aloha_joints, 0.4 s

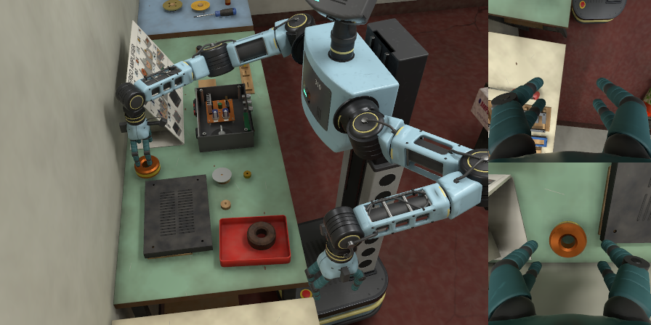R joints 71 17 -61 48 61 -93 -56, 619 -183 917, 1 1 -100, 15 99 1, 90, tips 19 -53 131, 19 53 131, -19 53 131, -19 -54 131. L joints 69 126 -74 130 98 -81 3, 247 480 1000, 0 0 -100, -100 2 0, 76, tips 19 46 131, 19 -46 131, -19 -46 131, -19 46 132. Torso joints 720. Base. Camera 561 986 2030, -16 -67 -73, -96 27 -4
[1.200, 2.205, -1.297, 2.263, 1.716, -1.409, 0.053, 0.68, 0.019, 0.046, 0.131, 0.019, -0.046, 0.131, -0.019, -0.046, 0.131, -0.019, 0.046, 0.132, 1.234, 0.301, -1.064, 0.843, 1.066, -1.622, -0.978, 0.81, 0.019, -0.053, 0.131, 0.019, 0.053, 0.131, -0.019, 0.053, 0.131, -0.019, -0.054, 0.131, 0.720, 0.000, 0.000, 0.000]

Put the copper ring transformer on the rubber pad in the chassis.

[1.199, 2.204, -1.297, 2.262, 1.716, -1.410, 0.053, 0.67, 0.019, 0.046, 0.130, 0.019, -0.046, 0.131, -0.019, -0.046, 0.130, -0.019, 0.046, 0.132, 1.232, 0.285, -1.068, 0.801, 1.057, -1.600, -0.985, 0.81, 0.019, -0.054, 0.131, 0.019, 0.053, 0.131, -0.019, 0.053, 0.131, -0.019, -0.053, 0.131, 0.720, 0.000, 0.000, 0.000]
